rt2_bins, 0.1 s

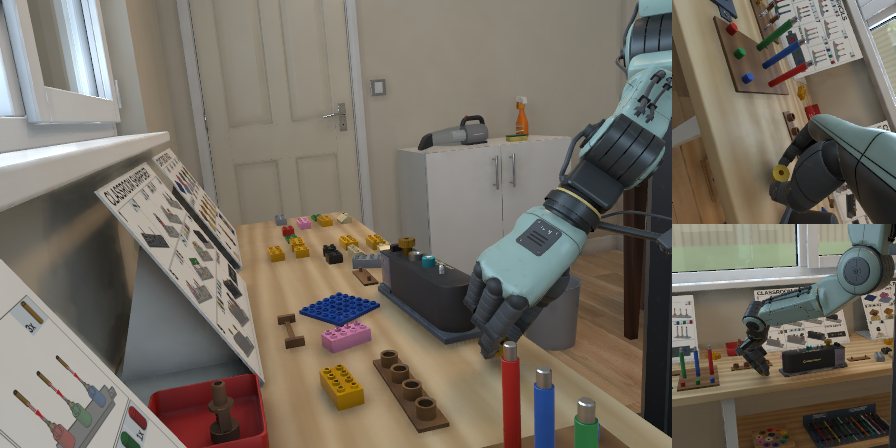R 528 86 31, 7 -43 -90, 98 17 -1, 12, tips 20 33 148, 21 76 150, 8 53 79, -13 50 71. Base. Camera 955 542 325, -42 -88 -21, -89 45 -9

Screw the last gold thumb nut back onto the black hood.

0 128 129 128 143 131 127 255 128 128 128 128 128 128 128 128 128 128 128 128 128 128 128
